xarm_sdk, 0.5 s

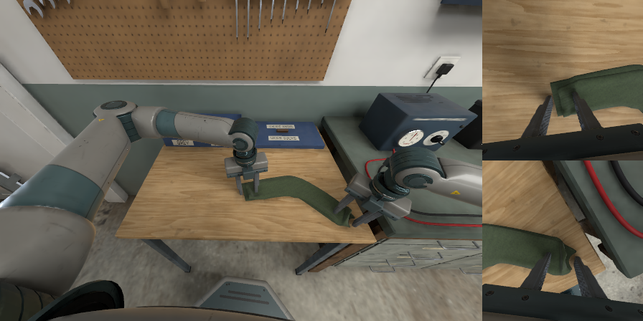R 405 -313 15, 4 6 -100, -58 -81 -7, 52. L 473 20 15, 2 -8 -100, 26 -96 8, 46. Base. Head 6 46. Camera 134 8 529, 68 8 -73, 11 -99 0
right.set_servo_cartesian([405.2, -313.0, 14.7, -175.8, 0.0, -35.4])
right.set_gripper_position(348)
left.set_servo_cartesian([472.5, 19.7, 14.6, 175.5, 0.2, 15.1])
left.set_gripper_position(304)
base.move(0.0, 0.0, 0.0)
head.move(6.4, 46.3)

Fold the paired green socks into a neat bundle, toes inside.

right.set_servo_cartesian([409.1, -307.9, 12.4, -175.5, -0.1, -35.4])
right.set_gripper_position(89)
left.set_servo_cartesian([473.7, 14.0, 11.5, 175.9, 0.0, 15.1])
left.set_gripper_position(75)
